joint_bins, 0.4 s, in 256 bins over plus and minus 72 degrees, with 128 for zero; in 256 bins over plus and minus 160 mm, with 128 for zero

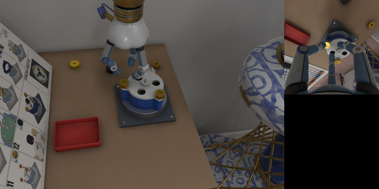R joints -31 44 -52 106 44 52 133, 509 -58 128, 0 0 -100, -100 -9 0, 35, tips 0 -26 146, 22 13 147, -22 13 146. Torso joints 571. Base. Camera 568 404 565, -14 -64 -75, -99 16 5

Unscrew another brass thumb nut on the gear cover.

126 137 127 126 139 128 158 61 128 129 128 127 127 128 128 128 128 128 128 128 128
